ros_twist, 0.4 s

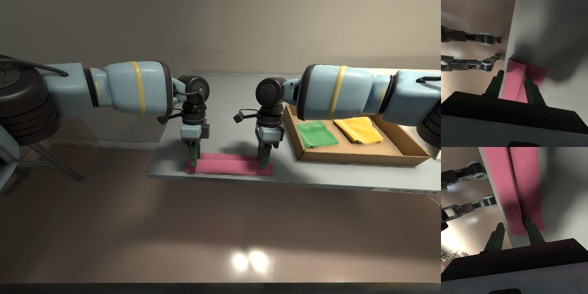R 508 -132 34, -38 2 -92, 92 -6 -38, 43. L 518 80 35, -38 3 -92, 92 -6 -38, 44. Base. Head 0 49. Camera 215 0 436, 66 0 -75, 0 -100 0

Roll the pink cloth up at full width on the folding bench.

right_twist: {linear: {x: 0.001, y: 0.002, z: 0.020}, angular: {x: -0.03, y: -0.41, z: 0.00}}
right_gripper: {position: 0.053}
left_twist: {linear: {x: 0.003, y: -0.002, z: 0.020}, angular: {x: -0.04, y: -0.41, z: 0.00}}
left_gripper: {position: 0.053}
cmd_vel: {linear: {x: 0.000, y: 0.000}, angular: {z: 0.000}}
head: {pan: 0.00, tilt: 0.00}
